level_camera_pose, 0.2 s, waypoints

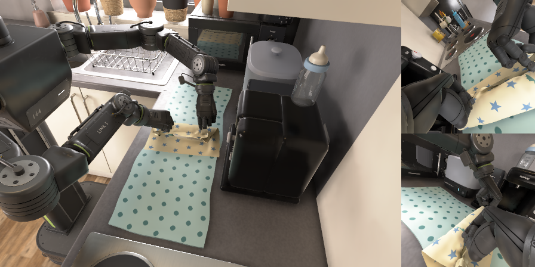R -107 552 621, 9 90 42, 98 -15 11, 0, tips 18 37 67, 14 40 105, 5 37 63, -9 33 56, -19 32 50. L 19 547 608, 0 100 0, -6 0 100, 0, tips 17 -37 68, 14 -40 105, 5 -36 62, -8 -34 56, -19 -32 50. Camera 615, 2 69 72, 100 -3 0
R473638405509590542598485511000t500500500i500500500m500500500r500500500l500500500 L505637402500600500494500600000t500500500i500500500m500500500r500500500l500500500

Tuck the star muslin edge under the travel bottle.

R473639405m500500501 L505638402m500500501r499500500
